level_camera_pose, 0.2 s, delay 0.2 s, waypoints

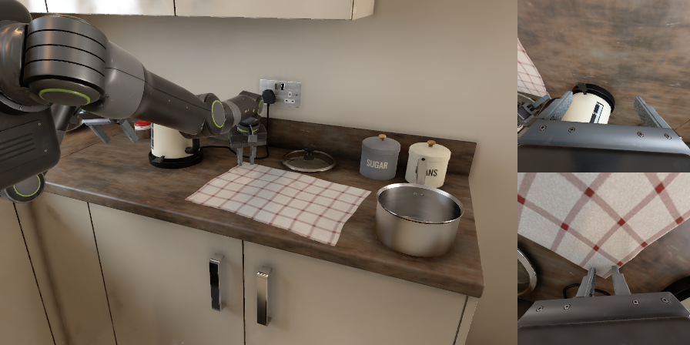R -41 484 1161, -7 96 27, -97 0 -26, 28. L -409 383 1087, 35 88 32, -87 18 46, 110. Camera 500, 0 41 91, 100 0 0
R490621540493596527403500474028 L398596522535588532413518546110

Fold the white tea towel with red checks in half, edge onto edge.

R490621540493596527404500474028 L398595521536588531414518547110
